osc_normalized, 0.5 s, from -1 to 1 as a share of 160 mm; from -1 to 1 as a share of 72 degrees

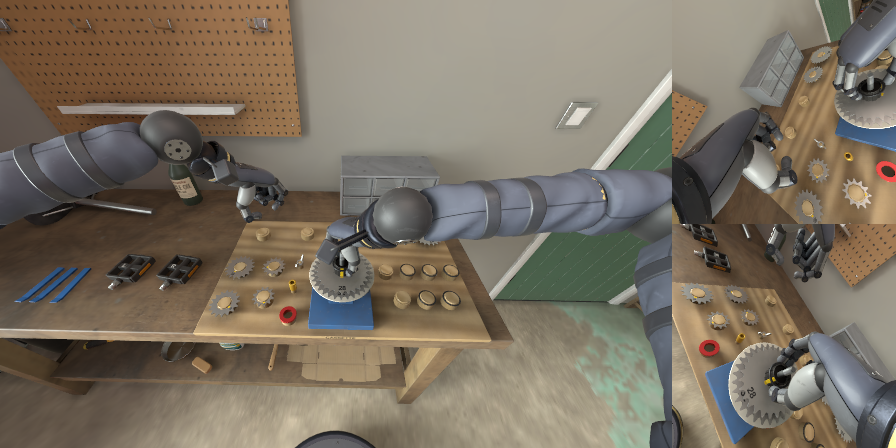R 442 0 167, 2 1 -100, 82 57 2, 37, tips 16 20 124, 24 72 125, 6 72 125, -10 41 63, -21 40 56. L 523 170 226, 0 0 -100, -76 64 0, 16, tips 17 -25 106, 17 -69 108, 6 -44 75, -10 -40 66, -22 -39 60. Base. Camera 134 3 542, 75 3 -66, 3 -100 0

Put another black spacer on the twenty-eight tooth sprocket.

[-0.003, 0.000, -0.088, 0.000, 0.000, 0.000, 0.29, -0.002, -0.008, 0.002, 0.000, 0.000, 0.000, 0.000, 0.000, 0.000, 0.000, 0.000, 0.000, 0.000, 0.000, 0.000, 0.000, 0.000, 0.000, 0.000, 0.000, 0.000, 0.67, 0.000, 0.000, 0.000, 0.000, 0.000, 0.000, 0.000, 0.000, 0.000, 0.000, 0.000, 0.000, 0.000, 0.000, 0.000, 0.000, 0.000, 0.000]
